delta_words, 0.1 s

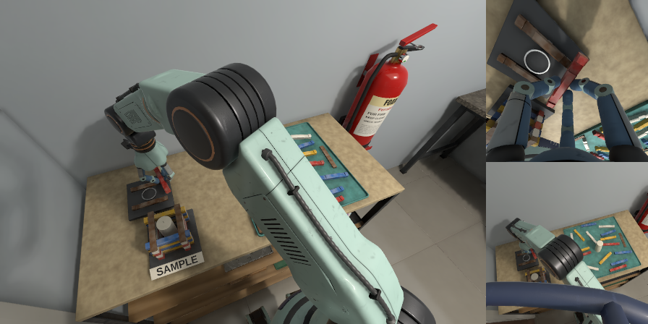R -261 576 407, 3 100 1, 83 -3 56, 15, tips 0 -20 147, 9 8 145, -11 8 145. Base. Head -22 51. Camera 1533, 0 77 63, 100 0 0

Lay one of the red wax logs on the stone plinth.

R left 44 down 3 near 26 cw 8 close 14t500507497i497495498m502496498 B500500500 E500500
